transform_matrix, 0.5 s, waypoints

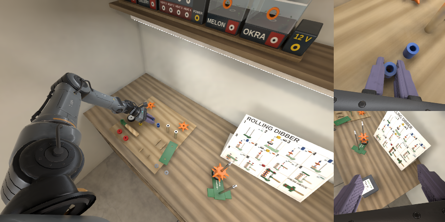R 542 -398 553, 30 66 -69, 94 -10 32, 94. L 400 574 29, 59 -39 -71, -54 -84 0, 21. Base. Camera 200 63 838, 32 52 -79, 85 -53 0
right matrix: -0.142 0.943 0.301 0.542 0.744 -0.099 0.661 -0.398 0.653 0.318 -0.687 0.553; gripper: 0.094
left matrix: 0.593 -0.545 0.592 0.400 -0.385 -0.838 -0.386 0.574 0.707 0.001 -0.707 0.029; gripper: 0.021
base: 0.000 0.000 0.000

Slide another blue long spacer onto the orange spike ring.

left matrix: 0.590 -0.549 0.592 0.412 -0.390 -0.836 -0.387 0.523 0.707 -0.003 -0.707 0.101; gripper: 0.009
